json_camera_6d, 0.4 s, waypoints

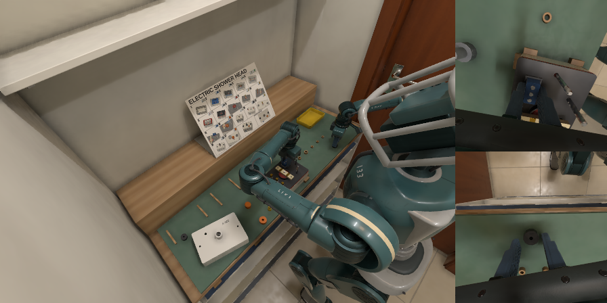R 566 -50 1154, 12 67 73, -59 65 -49, 35. L 278 50 1056, 12 66 74, 66 50 -56, 21. Base. Camera 936, -13 -67 -74
{"right": {"position": [0.566, -0.050, 1.154], "rotation": [0.801, 0.369, -0.470, -0.585, 0.647, -0.489], "gripper": 0.035}, "left": {"position": [0.278, 0.050, 1.056], "rotation": [0.741, -0.556, 0.376, 0.660, 0.500, -0.561], "gripper": 0.021}, "base": [0.000, 0.000, 0.000]}

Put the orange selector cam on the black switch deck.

{"right": {"position": [0.566, -0.050, 1.154], "rotation": [0.802, 0.369, -0.470, -0.585, 0.647, -0.489], "gripper": 0.035}, "left": {"position": [0.276, 0.041, 1.046], "rotation": [0.741, -0.556, 0.375, 0.660, 0.501, -0.561], "gripper": 0.034}, "base": [0.000, 0.000, 0.000]}
